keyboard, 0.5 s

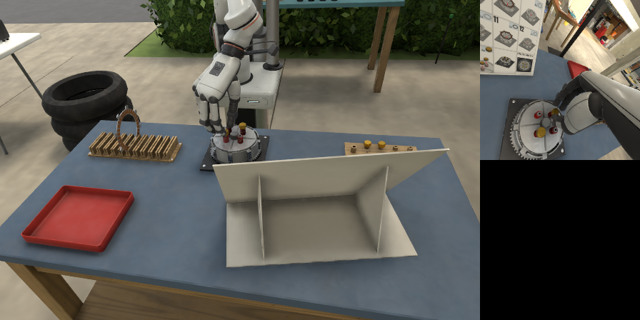R -80 517 786, 1 100 0, -67 0 -74, 20, tips 22 46 176, 34 87 178, 9 87 178, -14 57 94, -30 55 85. Base. Camera 636, -4 64 77, 100 7 0

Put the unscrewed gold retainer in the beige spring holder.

> r1 s2 e54
